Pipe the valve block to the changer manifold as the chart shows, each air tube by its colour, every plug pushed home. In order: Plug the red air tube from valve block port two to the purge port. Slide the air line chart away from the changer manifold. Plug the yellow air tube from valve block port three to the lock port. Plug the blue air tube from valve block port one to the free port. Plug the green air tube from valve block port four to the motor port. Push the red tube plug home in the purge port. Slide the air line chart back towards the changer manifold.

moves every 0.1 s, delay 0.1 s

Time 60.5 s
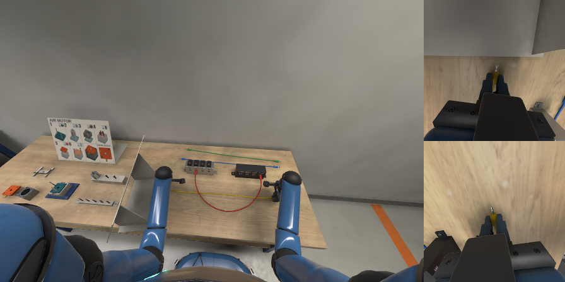C546 R592701329500600501495501400013e564650255 L436699341481597511511491599013e451651255

R495493481499486500500 L503493481499514501500
R495492497499483500500 L505492496499517501500
R495491507500482500500 L506491507499518501500
R495491512500482500500 L507491511499518501500
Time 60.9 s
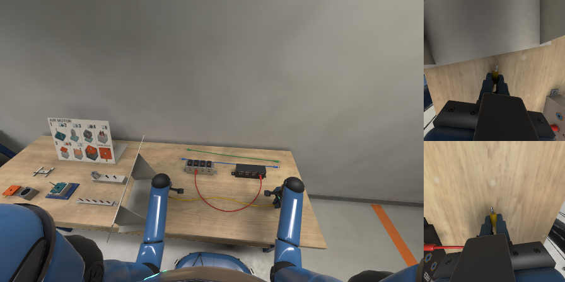C546 R590697325500600500520500402013e563651251 L437696337482597515534492594013e451652249

R494491513500482500500 L508491513499517501500
R493491514500483500500 L510491513500517501500
R492491514501483500500 L512490512500518501500
R490491513501482500500 L513490512501518501500
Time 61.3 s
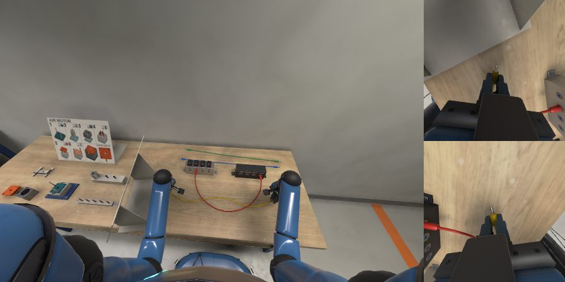C546 R587693331500600501545501411013e563650256 L442692342485597518558494581013e451651253

R488490513502482499500 L514491511501518500500
R487490514502483499500 L516491511501518500500
R485491514502483500500 L518491512501517501500
R483491514502482500500 L520491511501517501500
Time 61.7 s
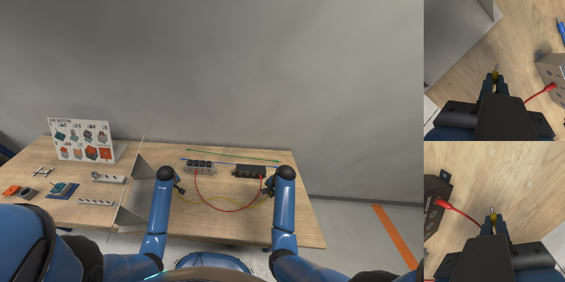C546 R581689337501600503567502426013e563649260 L449688347489597523578494562013e451651256

R481492514502482499500 L522492510501518501500
R479493514501483500500 L524493511501518501500
R477494515500483500500 L526494511500518501500
R475494516500482500500 L528495511499517501500
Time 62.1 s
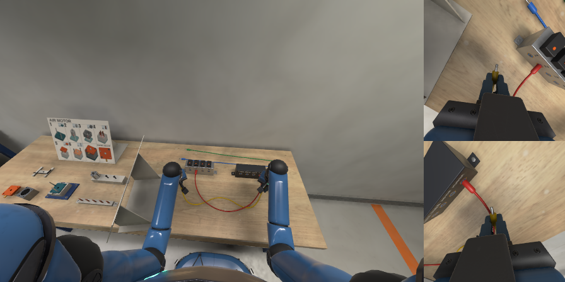C546 R572686344500600505585502447013e562648264 L459685352494596526592495539013e453651261

R472496515499483500500 L531496511499517501500
R469498516499483500500 L534498510498518501500
R467499516498483500500 L536498510497518501500
R466500516498483500500 L536500510497517501500
